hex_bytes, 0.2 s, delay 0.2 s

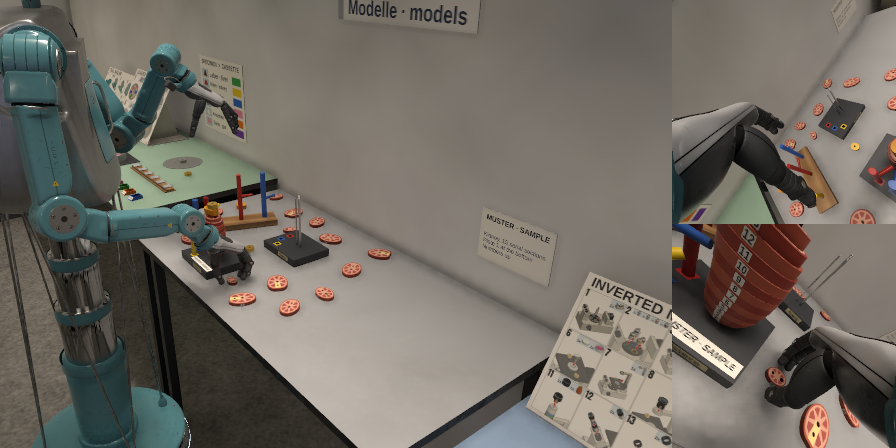R -269 732 1300, 1 100 1, 82 -1 58, 39, tips 16 20 124, 21 74 125, 4 75 125. L -338 414 1550, 0 100 0, -94 0 -33, 96, tips 15 12 123, 21 -106 124, 4 -106 125. Base. Camera 750, 0 41 91, 100 0 0

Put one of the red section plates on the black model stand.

8008008008008008009257F37F480B800800800800800800800800800800800800000800800800800800800800800800800800800
